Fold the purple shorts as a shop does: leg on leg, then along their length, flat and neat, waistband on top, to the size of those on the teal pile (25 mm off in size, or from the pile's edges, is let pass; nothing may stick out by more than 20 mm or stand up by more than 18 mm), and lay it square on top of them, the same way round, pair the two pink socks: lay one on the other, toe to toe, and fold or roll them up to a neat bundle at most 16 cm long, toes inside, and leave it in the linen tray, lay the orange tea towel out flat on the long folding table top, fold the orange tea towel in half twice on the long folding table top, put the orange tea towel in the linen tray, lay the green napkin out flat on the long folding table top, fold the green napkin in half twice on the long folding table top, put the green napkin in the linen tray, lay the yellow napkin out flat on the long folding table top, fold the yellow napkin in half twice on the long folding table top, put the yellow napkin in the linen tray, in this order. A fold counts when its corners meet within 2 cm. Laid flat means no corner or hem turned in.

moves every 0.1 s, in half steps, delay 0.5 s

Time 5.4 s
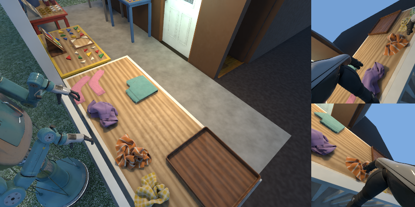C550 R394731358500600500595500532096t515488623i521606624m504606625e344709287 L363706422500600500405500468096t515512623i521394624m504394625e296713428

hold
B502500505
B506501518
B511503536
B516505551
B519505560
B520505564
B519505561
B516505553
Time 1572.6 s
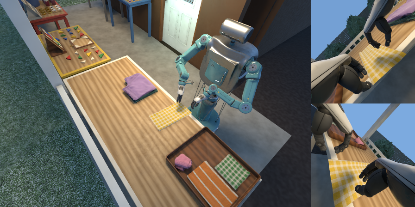C550 R562773487494598481469480407022t515528624i521565625m504566625e571743591 L594774470483598490584520551022t515471624i521434625m504435625e682741444

R501500506497502500500t500495500i500505500m500504500e479480512 L500500500499500502500t500505500i500495500m500495500
R510502520492506504500t500490500i500510500m500510500 L502502501496502509500t500511500i500490500m500489500
R519506534484512508500t500489500i500511500m500511500 L503506502492506517500t500511500i500490500m500489500
R527510543476516512500 L506514502488508523500
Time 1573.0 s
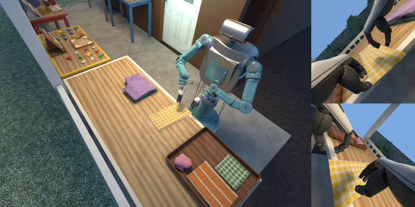C550 R563774487494598481469480407022t515528624i521565625m504566625e570743591 L594774470483598490584520551022t515471624i521434625m504435625e682741444

R529514544472520514500 L506518502486510529500
R527518540469522514500 L506526502484510531500
R522524531468522516500 L506530502484510531500
R513530520470520517500 L506534502484510531500
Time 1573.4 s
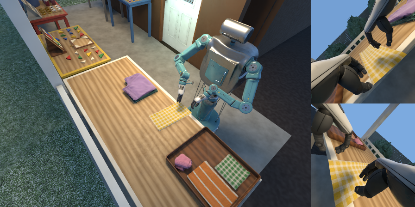C550 R564774490491597477466476409036t515522624i521572625m504572625e571742597 L594775470479597488584525549036t515478624i521427625m504427625e684741444

R506538512471518518500 L503536500486508529500e528510513
R502550507474514518500e619532502 L498544499488508526500
R500558503478512516500 L495546496491508526500
R503554502483508512500e617518471 L495542496492506521500
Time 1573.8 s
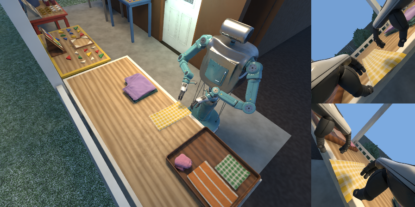C550 R569776498478589460457454422046t515517624i521577625m504577625e588751610 L594779470459589480579546540045t515483624i521423625m504423625e694743446

R505546504488506509500e576510475 L498532496494504515500
R503526502 L498516499497502508500
R500508500498502503500
L500500500
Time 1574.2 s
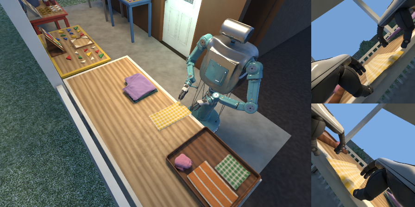C550 R569784500462576447456435438046t515517624i521577625m504577625e613758611 L594786470441577475571564530045t515483624i521423625m504423625e698746450

hold
hold
R500500500
hold
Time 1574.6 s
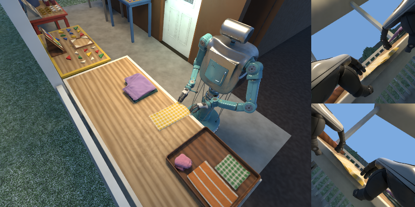C550 R570792500457570443457429445046t515517624i521577625m504577625e622759608 L593792470433570474565572526045t515483624i521423625m504423625e698748452

L498500499
hold
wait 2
R493498490 L485498496
R487496480e486502482 L473498492
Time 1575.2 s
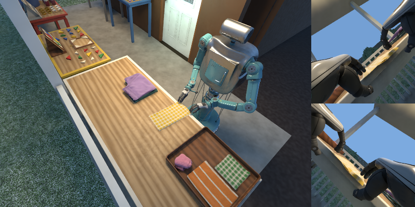C550 R570792500456570443457428445046t515517624i521577625m504577625e622759608 L593792470433570474565571526045t515483624i521423625m504423625e698748452

R484496475e474502481 L468498489499500502500
R482498474 L471498488
R481500476e467504480 L474500488
R482500477e462502484 L474500488
R488500486 L483500492
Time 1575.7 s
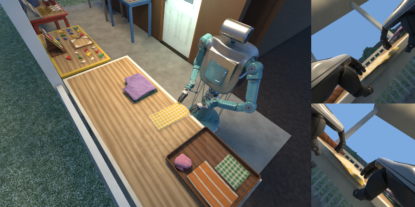C550 R569791499456569443458428445046t515517624i521577625m504577625e621760606 L591791469433570474565572526045t515483624i521423625m504423625e696748452

hold
hold
hold
L498500499
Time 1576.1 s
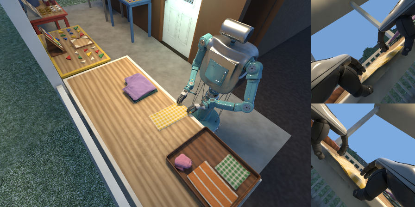C550 R565791493456570443458428445046t515517624i521577625m504577625e614760602 L585791467433569474565572525045t515483624i521423625m504423625e691748452

hold
hold
R498502499
hold
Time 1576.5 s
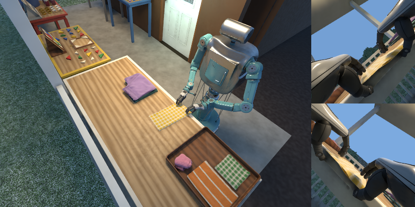C550 R564791492456570443457428445046t515517624i521577625m504577625e613760602 L584791466433569474565572525046t515484624i521423625m504423625e691748452

R498500499
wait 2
R500496503t500501500i500498500m500497500 L502498501i500501500m500502500
R502492504i500492500m500495500 L503494502i500507500m500508500
R501492506i500490500m500495500 L505494504i500509500m500505500
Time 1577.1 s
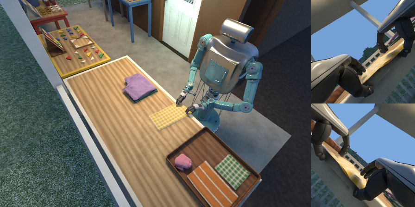C550 R564791492456570443457428445046t515516624i521577625m504577625e613760601 L584791466433569474565572525046t515484624i521423625m504423625e691748452

R504492505i500495500m500495500 L505494504i500504500m500505500
R504492505i500497500m500495500 L505494504i500504500m500504500
R504492505501498498500t500503500m500499500 L505494504t500495500i500501500m500501500
R502496504t501509499i500495499m500499499 L503496502t500498500m500502500
Rt500505500i500499500m500498500 Lt500495500i500501500
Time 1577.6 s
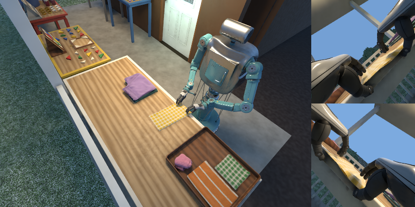C550 R564790493456570443457428445040t515517624i521571625m504573625e613760602 L584790466433569474565572525040t515484624i521429625m504428625e692748452

Rt500505500 Lt500495500
R500500500t499500500i500501500m500501500 Lt500495500
Rt500506499i500496499m500498499 Lt500495500
Rt500502500i500501500m500499500 Lt500495499i500503499m500502499
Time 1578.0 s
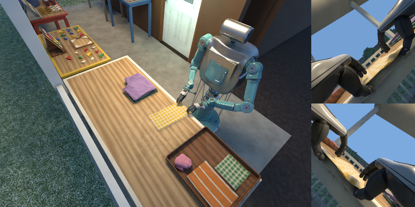C550 R565788494457570443458429444033t515520624i521567625m504570625e613760604 L585789467433569474565572525035t515481624i521432625m504431625e693748452

R502500501t500502500i500499500 L500498500t500497500i500503500m500504500
R504498505499502502500t500501501i500499501m500498501 L503498500t500496500i500503500m500504500
R505498506t500504500i500497500m500495500 L506496499t500502501i500502501m500504501
R507498508t500504500i500496500m500495500 L508496499500498497500i500503500m500505500
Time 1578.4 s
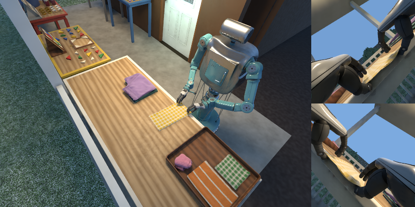C550 R565789494457570443458429444028t515525624i521566625m504568625e613760604 L585789467433569474565572525028t515476624i521433625m504432625e693748452

R505498506t500505500i500495500m500494500 L507496500i500504500m500505500
Rt500504500m500495500 L504498501500500500500t500501500i500505500m500505500
Rt500504500i500495500m500495500 Lm500505500
Rt500504500i500495500m500494500 Li500504500m500505500
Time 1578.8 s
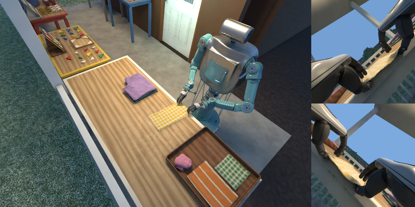C550 R566788495456570443457428445022t515528624i521564625m504565626e614760605 L586789467433569474565572525021t516473624i521436625m504437625e693748451

Rt500504500i500495500m500495500 Li500505500m500505500
Rt500504500i500495500m500494500 Li500505500m500505500
Rt500504500i500495500m500494500 Li500505500m500505500
Rt500504500i500494500m500494500 Li500505500m500506500
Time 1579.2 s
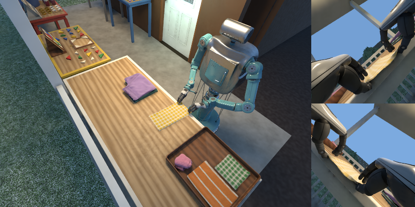C550 R566788495456569443458428445011t515533624i521559625m504558625e615760606 L587788467433570474565572526018t515475625i521441625m504443626e694747451

Rt500505500i500494499m500495499 Li500505500
Rt500507499i500494498 Lt500497500i500505499m500501500
Rt500506499i499496499 Lt500490498i500504498m500502498
Rt500512496i499492497m501495497 Lt500495500i500501500m500501500
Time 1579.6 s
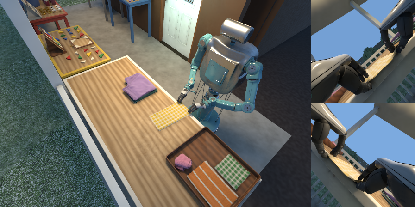C550 R566788495456570443458428445000t516537624i521553626m504551626e615760606 L587788467433570474565572526012t515475625i521446626m504449626e694747451

R500502500t501517494i498488496m501493497 Lt500493500i500501500
Rt502520492i498487494m501492496 Lt500495500i500501500
Lt500493500
Lt500492500
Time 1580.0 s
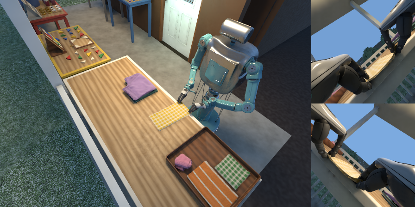C550 R566788495456569443458428445000t515537626i522551626m504549626e615760606 L587788467433570474565572526004t515472624i521453625m504453625e694747451

Lt500492499
Lt500492498i500504499m500502499
Lt500489496i499507497m500503498
hold
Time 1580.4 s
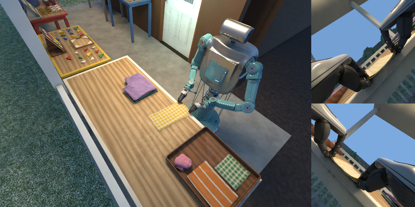C550 R566788495456569443458428445000t514538625i519551626m504549626e615760605 L587788467433570474565572526000t515467625i521452625m504453626e694747451

hold
hold
hold
hold
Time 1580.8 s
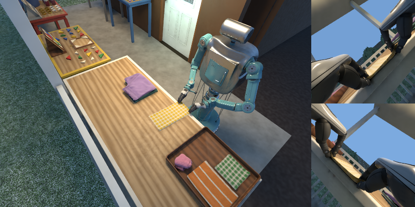C550 R566788495456569443458428445000t514538625i519551626m504548626e615760605 L587788467433570474565572526000t516465625i521451625m504454626e694747451

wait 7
L498498499
L500496500
L501494498
L501494498
L500496500
hold
Lt500489497
Li499508497
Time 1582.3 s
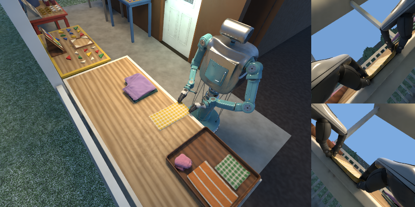C550 R566788495456569443458428445000t514538625i519551626m504548626e615760606 L587788467433570474565572526000t515465625i521451625m504454625e694747451

hold
Lt500489497
Lt500488496m501503498
Li499508497
Lt501487496
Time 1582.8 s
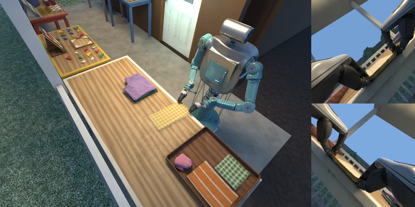C550 R566788495456569443458428445000t514538625i519551626m504548626e615760606 L587787467433570474565572526000t516464625i521451625m504454625e694747451

hold
Li499508497
hold
Lt500486495i498509496m500504498
R498492499 L500492500501500498500
R495478496503500500500 L497480500502500497500t501485495
R492462494505502496500 L494464498502502494500i499510496
R490448490506502495500 L493452500503502492500t501485495e495480476
R488440489508500493500 L491444498504502491500
